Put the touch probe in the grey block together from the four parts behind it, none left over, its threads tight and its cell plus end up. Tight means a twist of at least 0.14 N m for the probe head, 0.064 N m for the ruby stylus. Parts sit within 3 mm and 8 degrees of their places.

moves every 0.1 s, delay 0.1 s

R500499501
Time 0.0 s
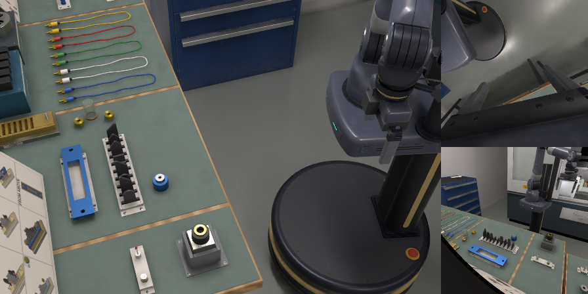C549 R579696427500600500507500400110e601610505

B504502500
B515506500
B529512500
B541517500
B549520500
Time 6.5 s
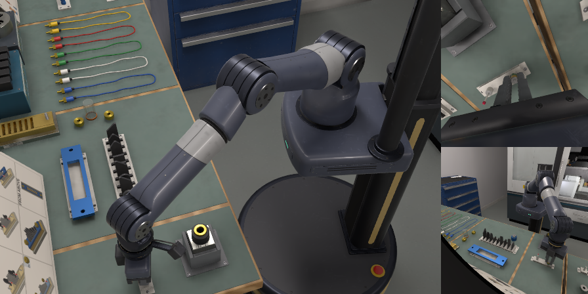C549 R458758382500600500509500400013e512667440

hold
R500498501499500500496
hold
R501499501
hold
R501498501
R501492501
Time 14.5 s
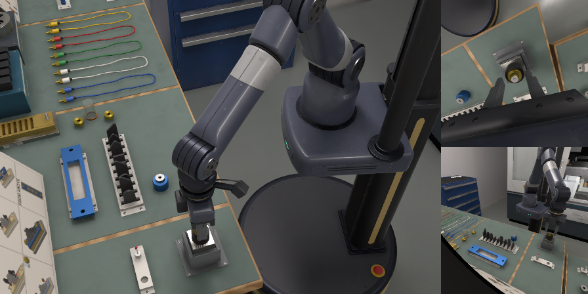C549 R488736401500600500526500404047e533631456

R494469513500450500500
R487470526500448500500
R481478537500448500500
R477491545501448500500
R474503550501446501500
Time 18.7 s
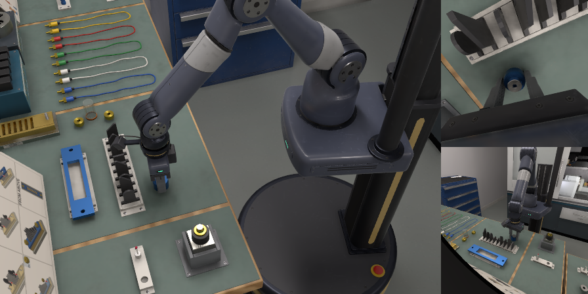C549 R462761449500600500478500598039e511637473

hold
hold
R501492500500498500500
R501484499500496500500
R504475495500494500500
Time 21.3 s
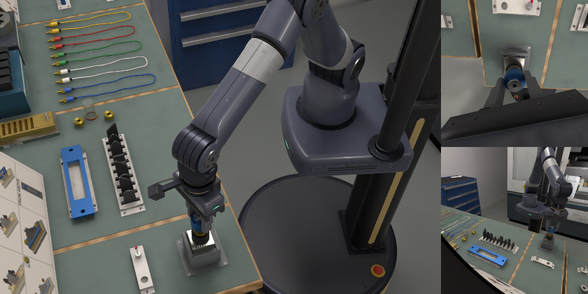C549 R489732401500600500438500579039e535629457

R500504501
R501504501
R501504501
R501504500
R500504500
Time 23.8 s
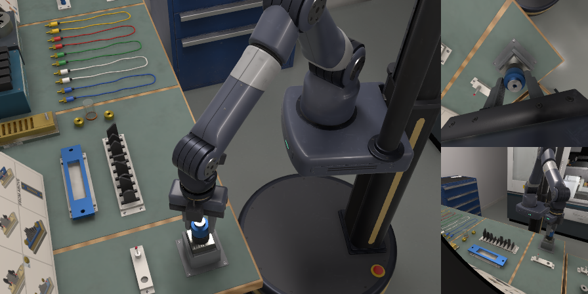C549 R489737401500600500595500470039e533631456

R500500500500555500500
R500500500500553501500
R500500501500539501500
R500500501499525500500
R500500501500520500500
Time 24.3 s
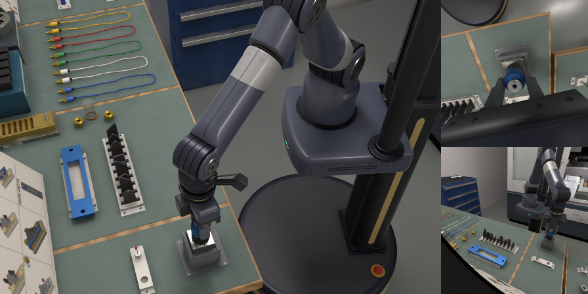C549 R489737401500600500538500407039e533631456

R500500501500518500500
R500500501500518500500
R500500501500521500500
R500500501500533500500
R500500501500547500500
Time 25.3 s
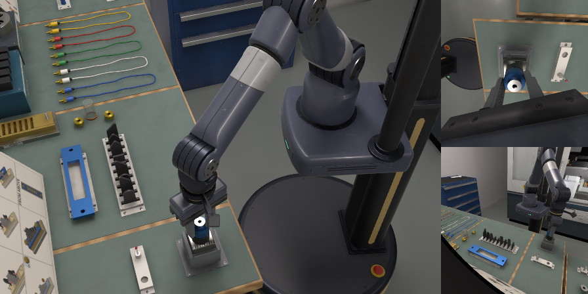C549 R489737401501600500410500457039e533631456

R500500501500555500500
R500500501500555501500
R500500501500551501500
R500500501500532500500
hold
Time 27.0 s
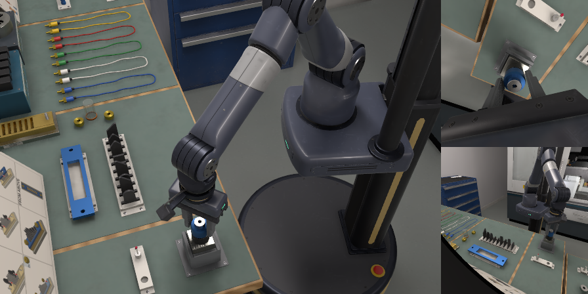C549 R488738401501600500411501546047e533631456

hold
R500499501500487501500
R500499501500463501500
R501499501500447500500
R501499501500442500500
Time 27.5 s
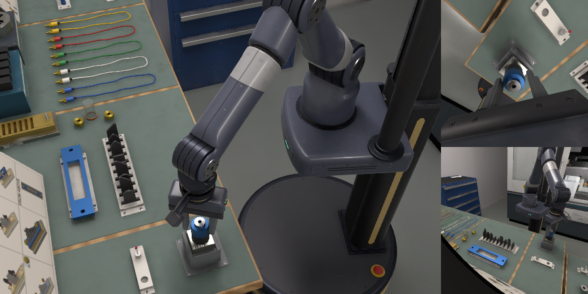C549 R488738401500600500401500511047e533631456

R500499501500441500500
R500500501500441500500
R501500501500441500500
R501499501501440500500
R501499501501441500500
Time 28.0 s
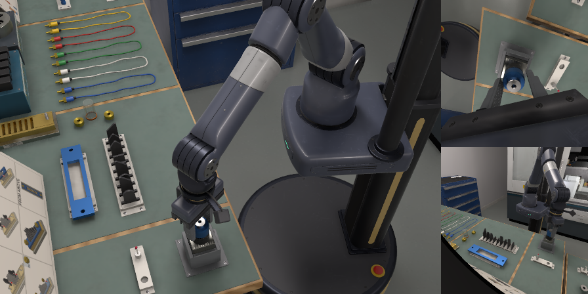C549 R488738401500600500448500415047e533631456

R500500501500442500500
R500499501500441500500
R501499501500442500500
R501499501500441500500
R500499501500441500500
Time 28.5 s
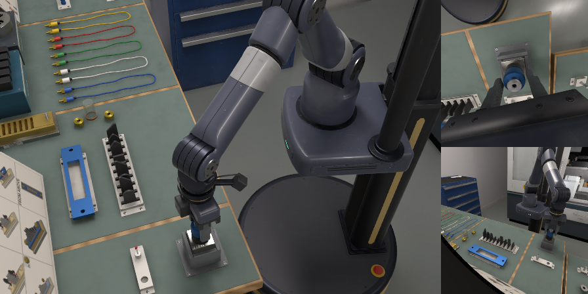C549 R488738401500600500554500416047e533631456

R500499501500442500500
R501499501500440500500
R501499501501441500500
R500499501501441501500
R500500501500442500500
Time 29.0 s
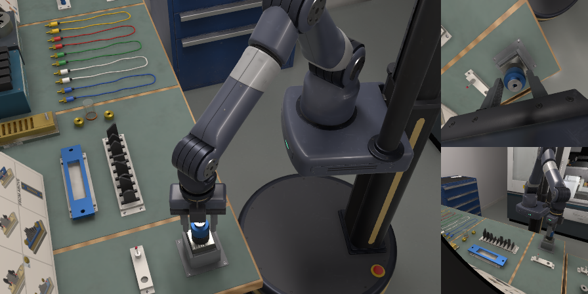C549 R488737401500600500599500512047e533631456

R501500501500441500500
R500499501500440500500
R500499501500442500500
R500499501500455500487
R501499501500479500500
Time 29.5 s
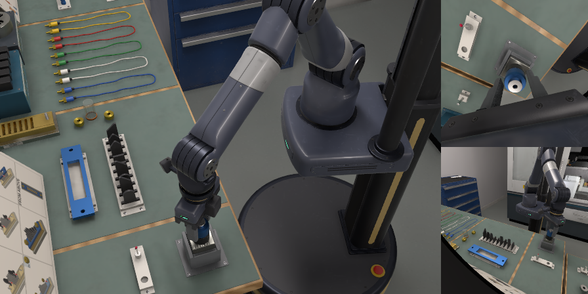C549 R488738401500600500536500593047e533631456

hold
hold
R501499501500513500500
R501499501499537500493
R501499501499553500504
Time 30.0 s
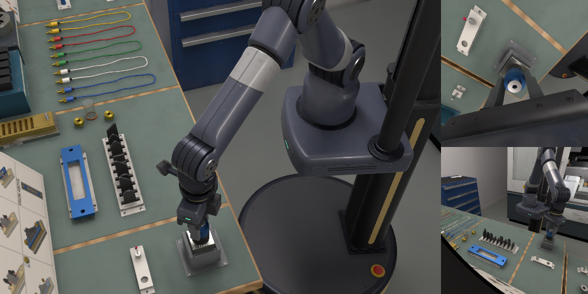C549 R488738401500600500541500591039e533631456

R500499500500558500500
R500499500500558500500
R500499500499559501500
R500499500499559501500
R500499500499559500500
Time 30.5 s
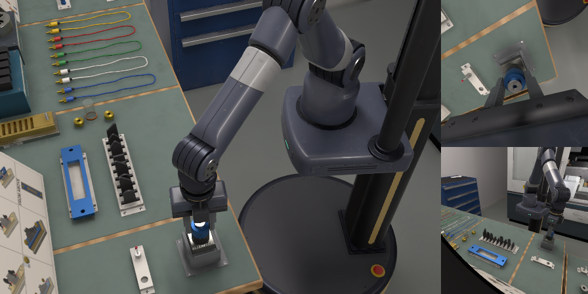C549 R489738401501600500600499495039e533631456

R499499500499560501500
R499499500499560501500
R499499500500560501500
R499499500500558501500
R499499501499559501500
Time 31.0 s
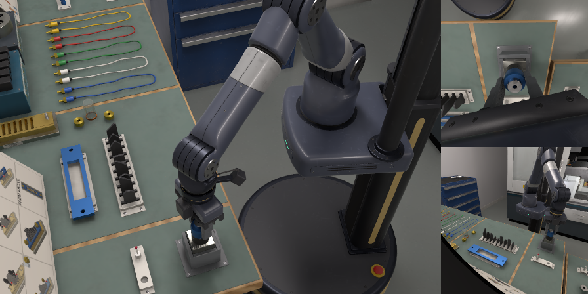C549 R489738401501600500539500408039e533631455

R499499501499560501500
R499499501500559500500
R499499501500559500500
R499499501500559501500
R499499502500559501500
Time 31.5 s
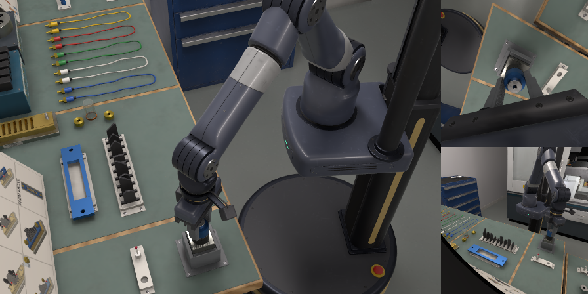C549 R489738401501600500433500425039e533631455

R499499502500559501500
R499499502500560500500
R500499502500559500500
R500499502500559501500
R500499502500546500500
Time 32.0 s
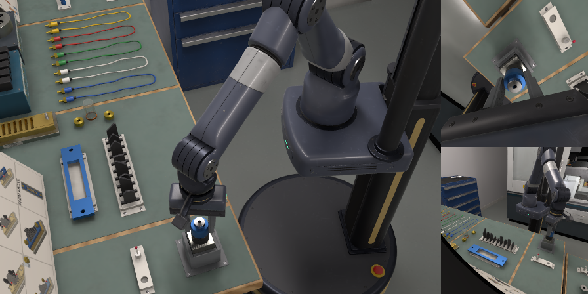C549 R488738401500600500402500517039e533631455

R500499501500521500500
hold
hold
R500499502500500500510
R500499502500500500508
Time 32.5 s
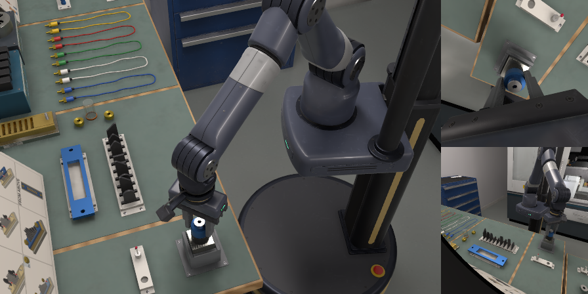C549 R488738401501600500411500546039e533631455

hold
hold
R501499500500496501500
R501499500500475501500
R501500501500453500500
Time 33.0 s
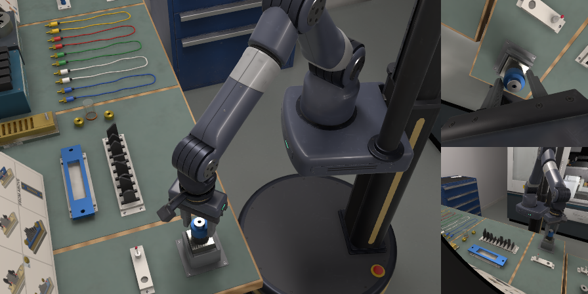C549 R488738401500600500405500531047e533631455

R501500501500442500500
R500499501500442500500
R500499501500441500500
R500499501500441500500
R501499501500441500500
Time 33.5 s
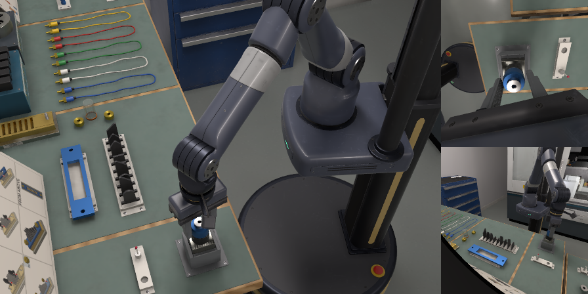C549 R488738401500600500422500437047e533631456

R501499501501441500500
R501499501501441500500
R501500501500441500500
R500499501500441500500
R500499501500441500500
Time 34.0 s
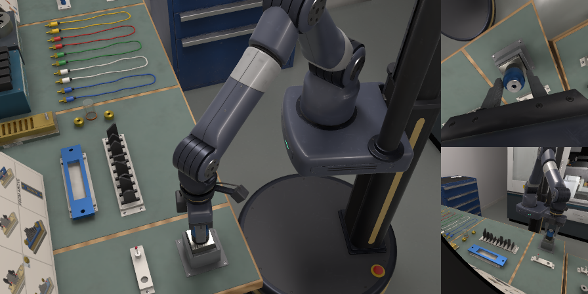C549 R488738401500600500522500402047e533631456

R500499501500440500500
R501500502501441500500
R501499501501441500500
R501499501500441500500
R500499501500440500500
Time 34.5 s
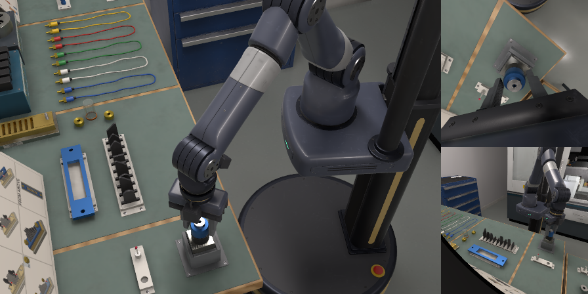C549 R488738401500600500597500477047e533631455

R500499501500440500500
R500500501500441500500
R500499501500442500500
R501499501500441500500
R501499501500446501487
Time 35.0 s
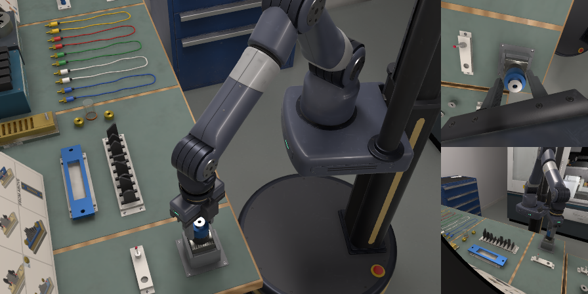C549 R488738401501600500563500578047e533631456

R501499501500465501500
R500499501500488500500
hold
R500499501500504500500
R500499501500525500493
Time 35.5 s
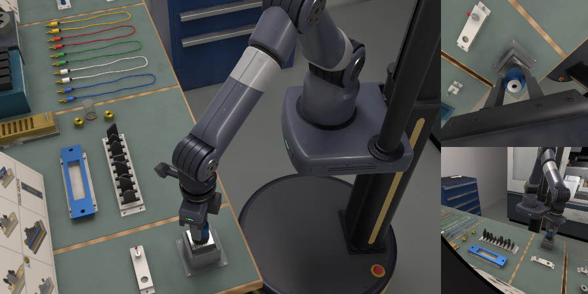C549 R488738401500600500526500597039e533631456

R500499501500548500504
R500499501500557500500
R500499500499559500500
R500499500499560500500
R500499500499559500500
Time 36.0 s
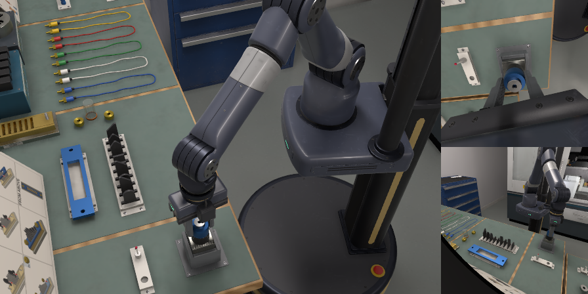C549 R488738401500600500593500537039e533631456

R500499500499558500500
R500499500499559500500
R500499500499559500500
R500499500500559500500
R500499500500559500500
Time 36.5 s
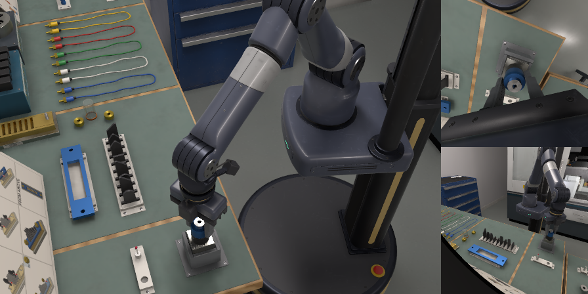C549 R489738401501600500566500425039e533631455

R500499501499558501500
R500500501499558501500
R500499501500559500500
R500499501499559500500
R500499501499560500500
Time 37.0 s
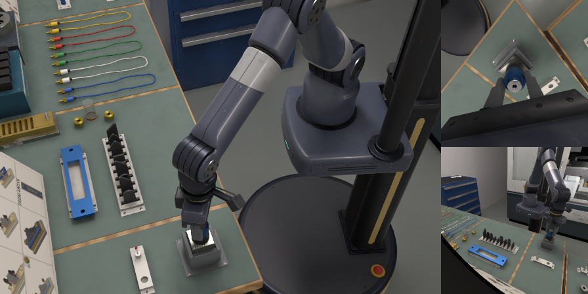C549 R489738401500600500472500404039e533631455

R500499501499558500500
R500499500500559500500
R500499500500560500500
R500499501499559501500
R500499501499558501500
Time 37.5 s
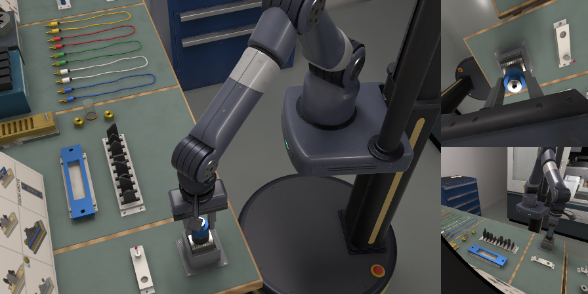C549 R489738401501600500401501484039e533631455

R500499501500555500500
R500499501500535500500
hold
R500499501500502501500
hold
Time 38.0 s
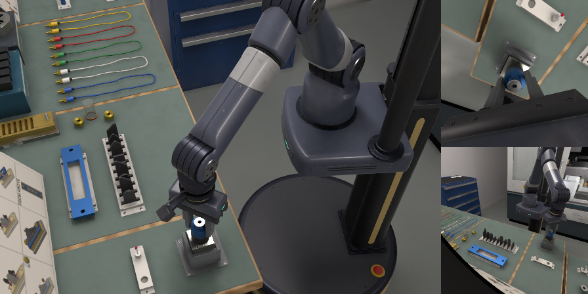C549 R488738401501600500411501545039e533631455

hold
R500499501500500500510
R500499501500500500508
hold
hold
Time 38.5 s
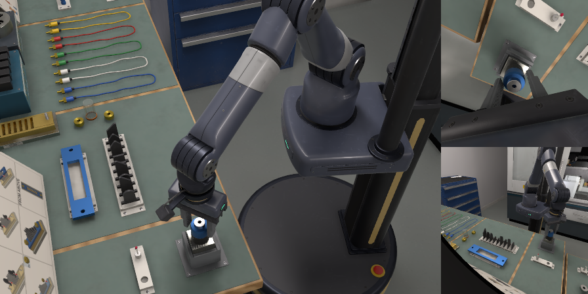C549 R488738401501600500411501546047e533631456

R501500501500495501500
R501500501500475501500
R501499501500453500500
R500499501500444500500
R500499501500441500500
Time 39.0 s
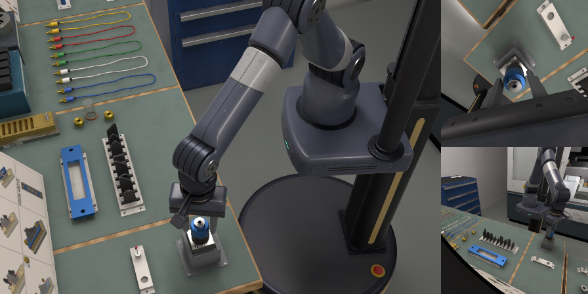C549 R488738401500600500400500499047e533631455

R501499501500441500500
R501499501500441500500
R500499501500442500500
R500499501501441500500
R501500501501441500500
